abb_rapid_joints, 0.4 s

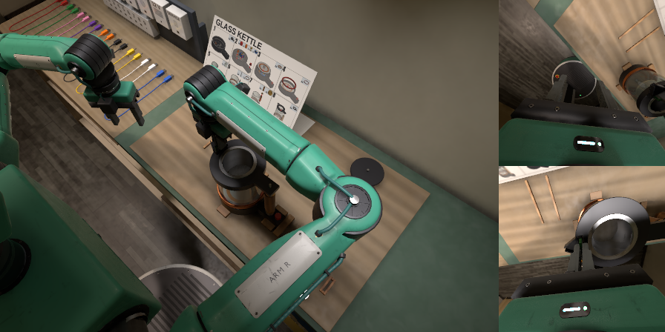R joints 93 12 -85 99 -87 95 -90, 505 55 226, 1 1 -100, -4 -100 -1, 4. L joints 97 66 -77 136 -74 101 -73, 384 271 273, 0 -1 -100, 59 -81 1, 59. Torso joints 619. Base. Camera 217 -350 916, 35 37 -86, 65 -75 -6
T_ROB_R: MoveAbsJ [92.5,12.1,-84.6,99.4,-87.4,95.0,-90.2], vmax, fine, tool0;
T_ROB_R: g_MoveTo 3.7;
T_ROB_L: MoveAbsJ [96.7,66.1,-77.1,135.6,-74.4,100.7,-72.6], vmax, fine, tool0;
T_ROB_L: g_MoveTo 59.3;
Set_torso [619.4];
Set_base [0.0,0.0,0.0];

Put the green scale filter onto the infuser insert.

T_ROB_R: MoveAbsJ [92.1,12.0,-85.0,99.2,-87.4,95.0,-90.4], vmax, fine, tool0;
T_ROB_R: g_MoveTo 0.4;
T_ROB_L: MoveAbsJ [96.8,66.1,-77.0,135.4,-74.2,100.8,-72.7], vmax, fine, tool0;
Set_torso [618.2];
Set_base [0.0,0.1,0.0];
